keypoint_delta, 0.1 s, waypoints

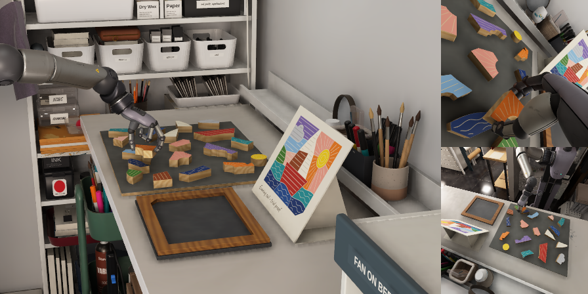R -193 598 1766, 0 100 1, 100 0 -9, 48, tips 13 8 104, 20 70 106, 5 68 105, -8 36 47. Base. Camera 675, 0 32 95, 100 0 0

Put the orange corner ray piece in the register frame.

R513501419517501482485500519t500512499i499493500m500494499r500500500 B500500500
